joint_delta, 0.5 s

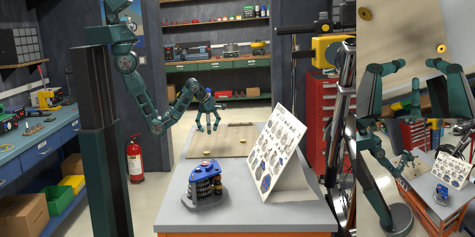R joints -21 13 129 18 -105 162, 408 159 109, 0 -1 -100, -65 -76 0, 51, tips 0 -34 152, 29 17 152, -29 17 152. Torso joints 725. Base. Camera 972 -1595 633, -37 90 -24, 93 36 -9

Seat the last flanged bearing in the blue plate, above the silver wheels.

R294507433449573535501t500500500i500500500m500500500 B500500500
